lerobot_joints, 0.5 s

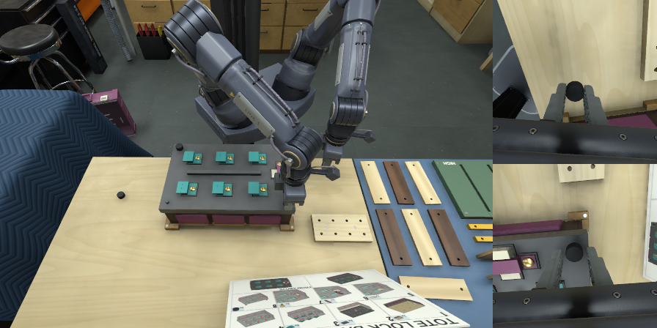R joints 9 29 11 94 -30 61 -38, 488 -250 155, 1 0 -100, 81 -58 0, 32. L joints -39 49 -8 91 -14 52 82, 444 -41 112, 1 0 -100, 63 -78 1, 23. Torso joints 530. Base. Camera 692 -527 770, -49 33 -81, 57 82 -1
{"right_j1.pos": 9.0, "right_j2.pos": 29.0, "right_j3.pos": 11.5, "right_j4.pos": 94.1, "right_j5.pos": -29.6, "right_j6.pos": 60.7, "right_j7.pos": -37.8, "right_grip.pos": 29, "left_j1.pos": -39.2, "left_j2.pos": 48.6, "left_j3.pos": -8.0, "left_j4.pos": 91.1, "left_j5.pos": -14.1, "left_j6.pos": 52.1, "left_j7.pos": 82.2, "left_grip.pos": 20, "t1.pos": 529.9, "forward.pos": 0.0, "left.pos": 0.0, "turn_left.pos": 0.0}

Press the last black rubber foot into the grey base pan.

{"right_j1.pos": 16.4, "right_j2.pos": 16.7, "right_j3.pos": 10.4, "right_j4.pos": 102.6, "right_j5.pos": -26.2, "right_j6.pos": 60.8, "right_j7.pos": -45.8, "right_grip.pos": 38, "left_j1.pos": -52.7, "left_j2.pos": 42.5, "left_j3.pos": -5.8, "left_j4.pos": 93.8, "left_j5.pos": -11.3, "left_j6.pos": 59.1, "left_j7.pos": 94.0, "left_grip.pos": 0, "t1.pos": 529.8, "forward.pos": 0.0, "left.pos": 0.0, "turn_left.pos": 0.0}
